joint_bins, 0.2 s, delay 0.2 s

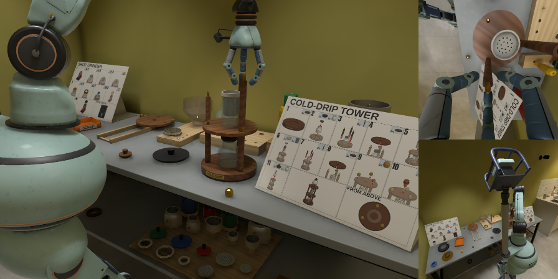R joints 41 22 94 6 59 -14, 381 -328 321, 0 0 -100, 87 -50 0, 38, tips 0 -28 147, 24 13 147, -23 13 147. Torso joints 280. Base. Camera -472 -760 473, 79 51 -34, 54 -84 0

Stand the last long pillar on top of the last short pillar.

121 123 118 127 142 136 69 128 128 128 128 128 128 128 128 128 128 128 128 128
